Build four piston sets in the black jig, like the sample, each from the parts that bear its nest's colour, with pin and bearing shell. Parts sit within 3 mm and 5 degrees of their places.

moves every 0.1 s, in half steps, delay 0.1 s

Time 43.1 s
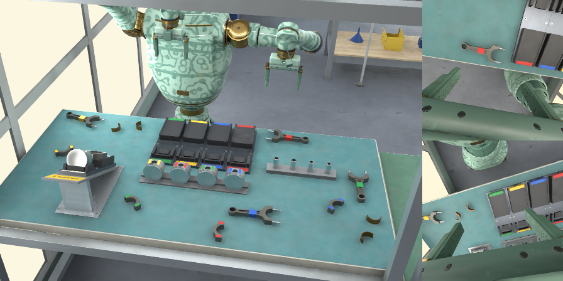C535 R463708696500600499598500478110e396653723 L575728670500600500402500521110e609703726

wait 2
Re499498498 Le501492504
R500502500e500494497 Le502484509
Re500488497 L498500501e503478510
Re498486497 Le504472512
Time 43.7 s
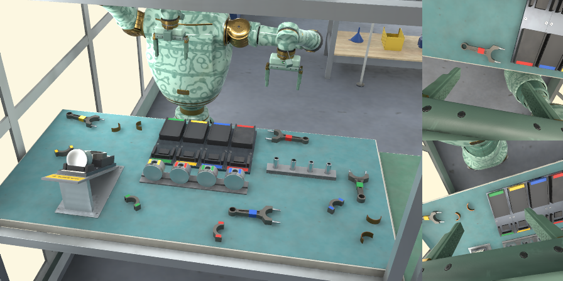C535 R463708696500600499598500478110e396652722 L575728670500600500402500521110e609702726

Re499484496 Le503466513
Re499482496 Le503464513
Re499482496 Le503462513
R500500503e499482496 Le501462512
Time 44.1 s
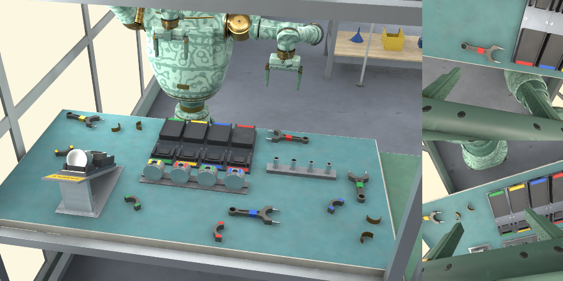C535 R463708696500600499598500478110e396649722 L575728670500600501402500521110e610695729

Re499482496 Le503464510
Re499482496 L497498500e502466509
Re499480496 L499498498498500501500e502464509
R500498500e500482497 L500498500e501468507
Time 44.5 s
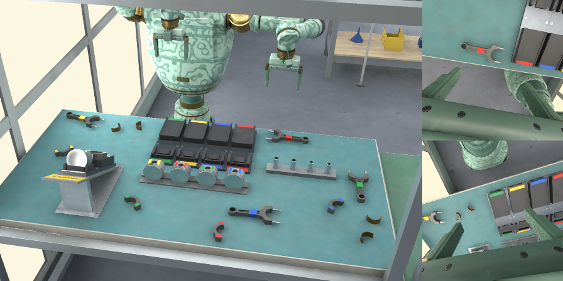C535 R463708696500600499598500478110e396644721 L574728670501600501402500521110e610687731

Re500486497 Le501474504
Re500488497 L498496501e501478504
R500498503e499490498 Le500484503
R500496503e499494498
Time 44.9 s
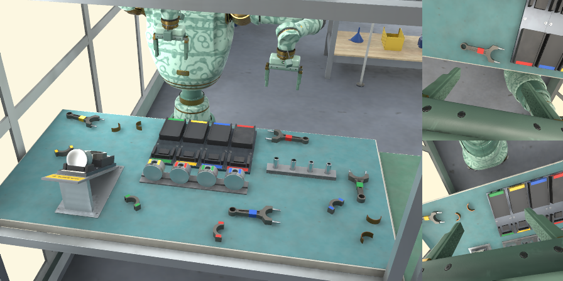C535 R463708696500600499598500478110e396641720 L574728670500600500402500521110e610681732

Re500496500
R500498500
L500498500
hold
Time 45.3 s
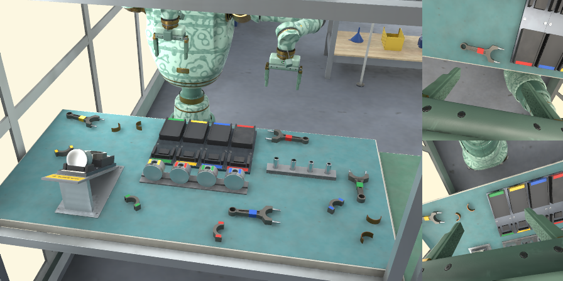C535 R463708696500600499598500478110e396640720 L574728670500600500402500521110e610680732

hold
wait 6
L497500500
hold
Le502498499
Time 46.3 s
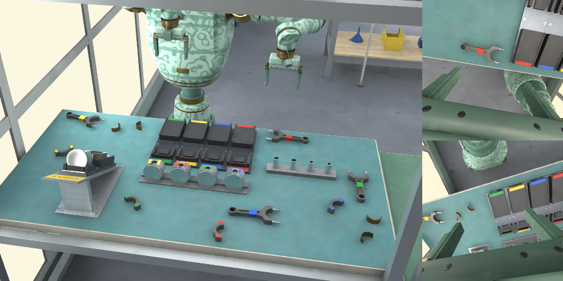C535 R463708696500600499598500478110e396640720 L574728670500600500402500521110e610680732

hold
Le502498499
Le502498499
Le503498500
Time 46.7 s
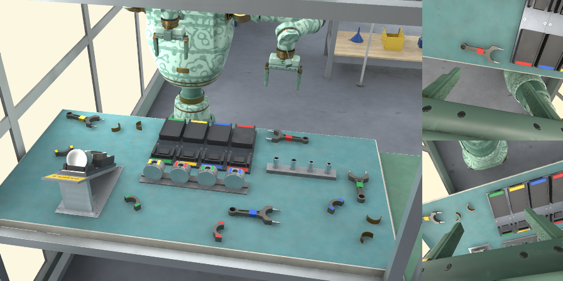C535 R463708696500600499598500478110e396640720 L574728670500600500402500521110e610680732

L501500502e503498500
Le503498500
Le500496497
hold
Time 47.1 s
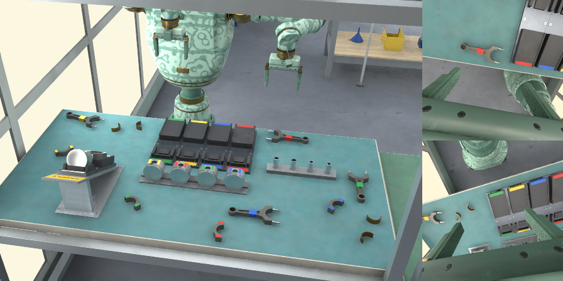C535 R463708696500600499598500478110e396640720 L574728670500600500402500521110e610679732

hold
hold
L501500502
hold
hold
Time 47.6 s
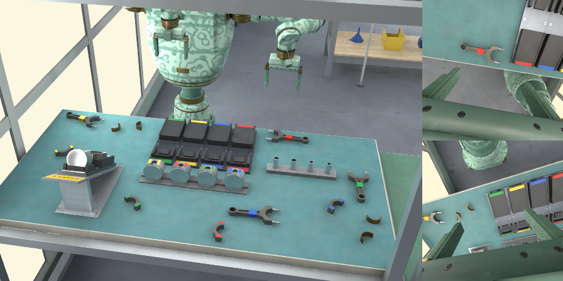C535 R463708696500600499598500478110e396640720 L574728670500600500402500521110e610679732

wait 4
L500498500
hold
hold
L500498503
B502504496
B506512488
B511522478
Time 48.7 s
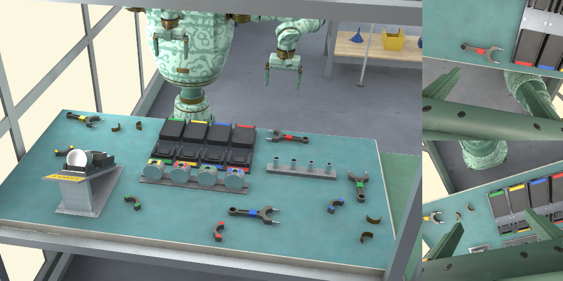C535 R463708696500600499597500477110e397640719 L574728669500600500402500522110e611679731

B516532468
B520540459
B524547452
B528553447
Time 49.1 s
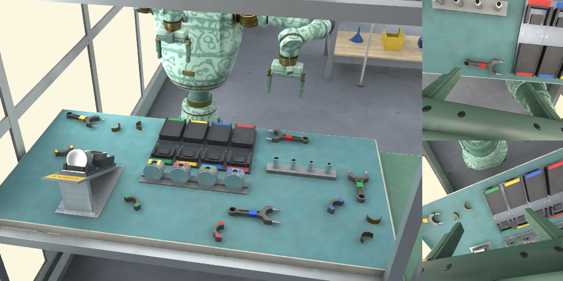C535 R467708689500600499595500468110e402640718 L575728651500600500405500531110e617679710

L500500497 B530556444
B530557443
B529556443
B528553446
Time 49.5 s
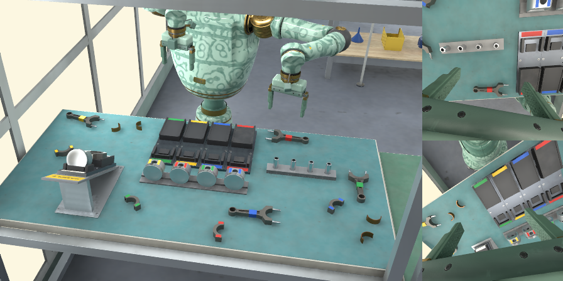C535 R472708673500600499588500453110e413640714 L572728619500600500411500546110e623679670

B526548451
B521541459
B516533467
L499496506500500500500 B511523477
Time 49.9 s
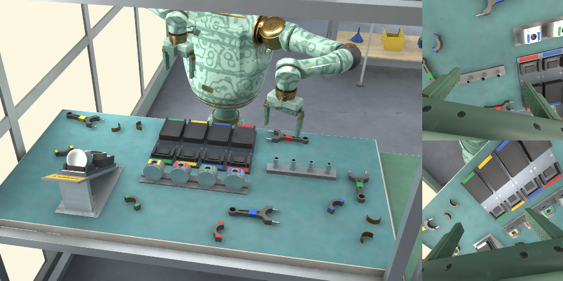C535 R473708660500600500580500440110e421640708 L564728591500600500419500559110e622679634

B506513487
hold
hold
hold
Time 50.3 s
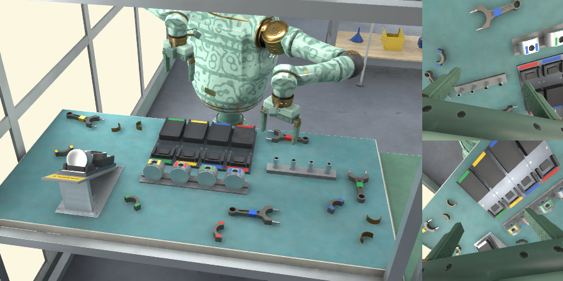C535 R473708656500600500578500437110e423640707 L561728583500600501422500562110e621679623

hold
hold
R492506503500496500500 L492506503500496500478
R479514509500490500500 L482514506500492500500
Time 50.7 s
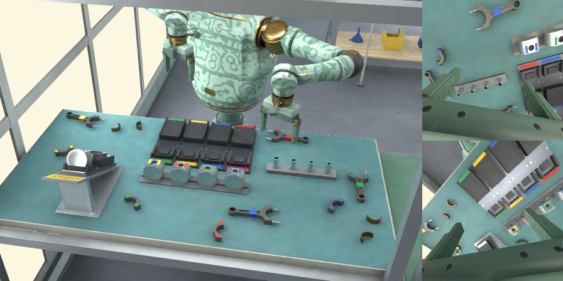C535 R473708656500600499578500437110e423640707 L561728583500600500422500562110e621679623

R459528512500482500500 L466530509500486500500
R443542514500474500500 L452544510500480500500
R432552517500468500500 L439556513500476500500
R428556521500464500500 L433562515500472500500
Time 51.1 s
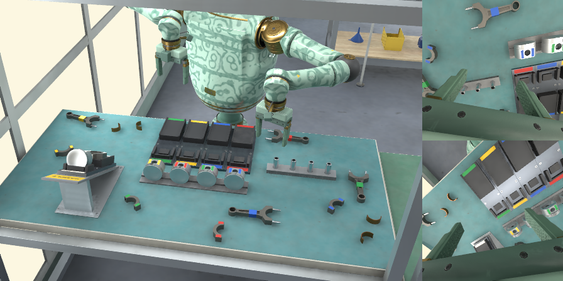C535 R465714659500600499585500448110e416646710 L554734585500600500416500554088e617683620

R425560524500462500500 L433568515500472500500
R423564522500464500500 L434570513498472501500
R425566521500464500500 L437572514498472501500
R428566521500464500500 L441568513498474501500
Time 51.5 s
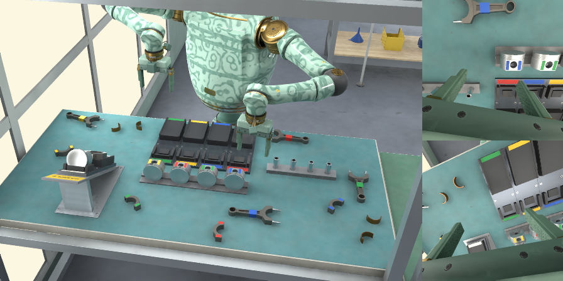C535 R448728663500600499596500473110e404660719 L539749588501600500406501535088e606694614

R429568520500466500500 L452558510498480501500
R431570519500468500500 L463548508500484500500
R432570520498468501500 L475534504498490501500
R434568519498468501500 L485520504498494501500
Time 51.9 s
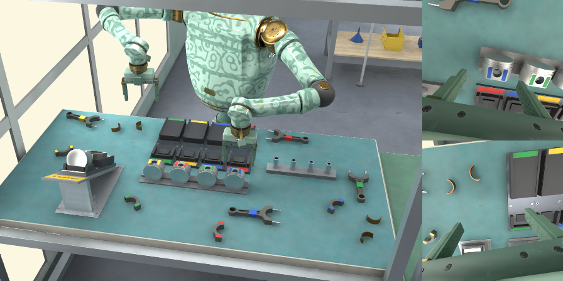C535 R433743667501600500600499499110e398674729 L529763590501600500402501519088e597703611

R444558516500472503500 L494508502
R456548512500478503500 L500502500
R471532508500486500500
R481518505500492500500
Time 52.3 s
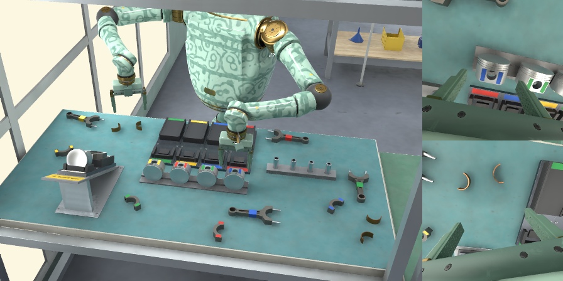C535 R421755671500600500598500519110e396684736 L527766590501600500401501516088e595704611

R492508503
hold
hold
hold
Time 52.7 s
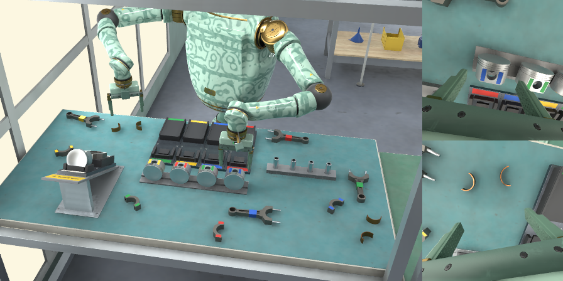C535 R417759672500600500597500524110e395686738 L527766590501600500401501516088e595704611

hold
hold
R500498500
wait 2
L500504500
L500512500
L500524500
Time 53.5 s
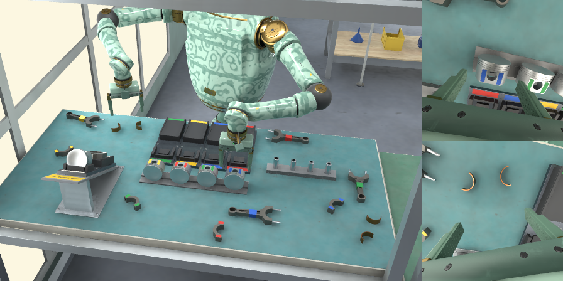C535 R417759672500600500597500524110e395686738 L527767590501600500401501516088e595705611

L502534499
L500542497
L500546500
L500542500
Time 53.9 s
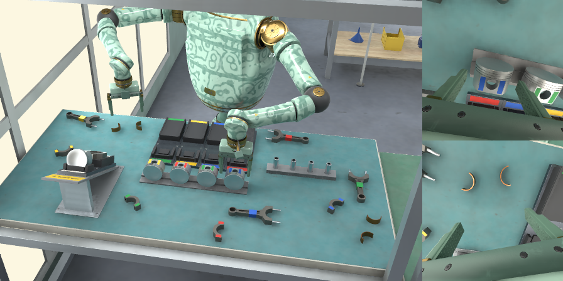C535 R417759672500600500597500524110e395686738 L527775590501600500401501516088e594708612

L498532501
L500522500
L501512502
L500504500501498502500
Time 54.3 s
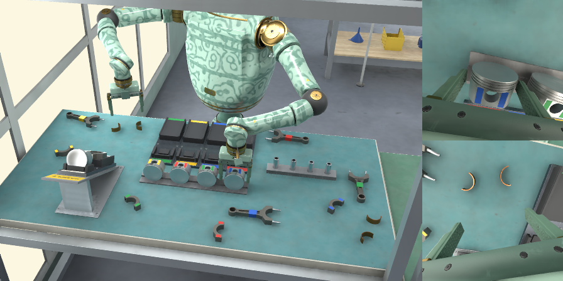C535 R417759672500600500597500524110e395686738 L527781590501600500401501516088e593711613

hold
L500500500500500500500
hold
L501498502500500500467
hold
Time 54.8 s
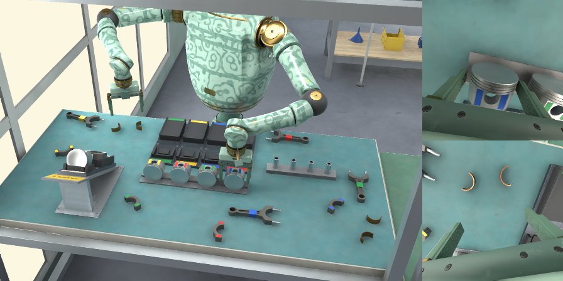C535 R417759672500600500597500524110e395686738 L527782590501600500401501516088e593711613

hold
hold
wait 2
L500488500
L501474502
